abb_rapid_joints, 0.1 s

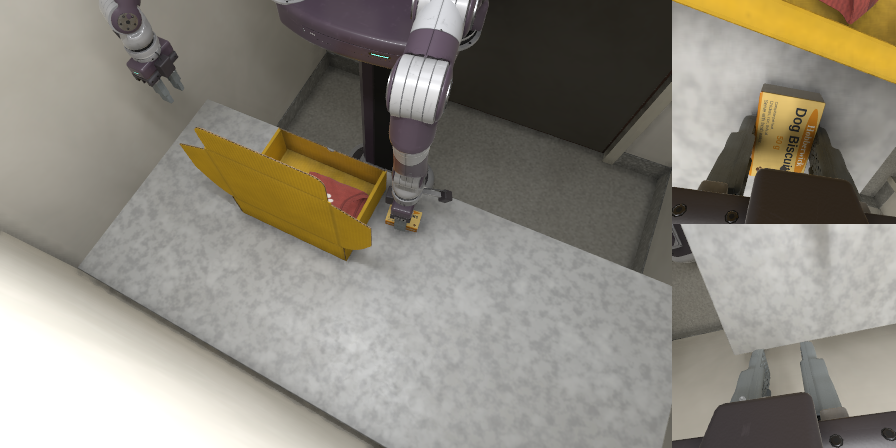R joints 30 26 17 108 0 29 -116, 377 -369 261, -1 0 -100, 100 -6 -1, 31. L joints 8 66 16 108 -2 -11 -89, 348 227 24, 0 0 -100, -99 -13 0, 50. Torso joints 888. Base. Camera 808 362 1047, -33 -25 -91, -45 89 -8
T_ROB_R: MoveAbsJ [29.7,26.0,16.9,108.2,0.0,29.2,-116.3], vmax, fine, tool0;
T_ROB_R: g_MoveTo 30.8;
T_ROB_L: MoveAbsJ [8.0,66.5,16.3,108.4,-1.5,-11.2,-89.3], vmax, fine, tool0;
T_ROB_L: g_MoveTo 49.6;
Set_torso [887.7];
Set_base [0.0,0.0,0.0];

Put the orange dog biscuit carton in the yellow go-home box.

T_ROB_L: MoveAbsJ [8.1,64.3,16.4,110.2,-1.9,-10.8,-89.0], vmax, fine, tool0;
T_ROB_L: g_MoveTo 47.0;
